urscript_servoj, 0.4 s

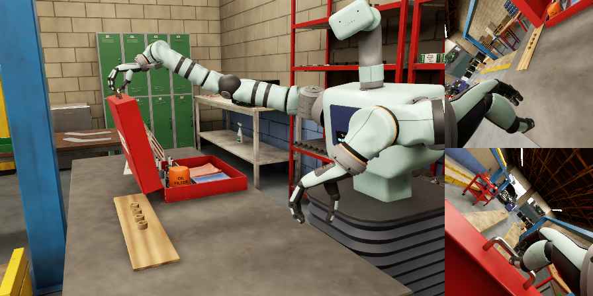R joints 90 64 -23 33 89 -75 2, 691 -526 386, 39 0 -92, 92 -1 39, 6, tips 13 33 104, 18 52 105, 3 52 105. L joints 64 100 -55 131 101 -53 34, 429 262 166, 0 0 -100, -83 56 0, 38, tips 13 -14 105, 18 -65 105, 3 -65 105. Torso joints 233. Base. Camera 823 778 448, -36 -91 -22, -93 38 -3
servoj([1.5760, 1.1222, -0.4068, 0.5794, 1.5591, -1.3122, 0.0381]) # right
rq_move(235) # right
set_thumb([0.013, 0.033, 0.104]) # right
set_index([0.018, 0.052, 0.105]) # right
set_middle([0.003, 0.052, 0.105]) # right
servoj([1.1250, 1.7426, -0.9574, 2.2859, 1.7682, -0.9287, 0.6000]) # left
rq_move(133) # left
set_thumb([0.013, -0.014, 0.105]) # left
set_index([0.018, -0.065, 0.105]) # left
set_middle([0.003, -0.065, 0.105]) # left
set_torso([0.233])
set_base([0.000, 0.000, 0.0000])

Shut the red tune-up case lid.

servoj([1.5124, 1.1694, -0.3883, 0.6971, 1.5824, -1.3310, 0.1035]) # right
rq_move(255) # right
set_thumb([0.015, 0.056, 0.093]) # right
set_index([0.017, 0.038, 0.099]) # right
set_middle([0.003, 0.045, 0.101]) # right
servoj([1.1243, 1.7453, -0.9571, 2.2892, 1.7666, -0.9267, 0.6012]) # left
set_index([0.018, -0.065, 0.106]) # left
set_middle([0.003, -0.064, 0.105]) # left
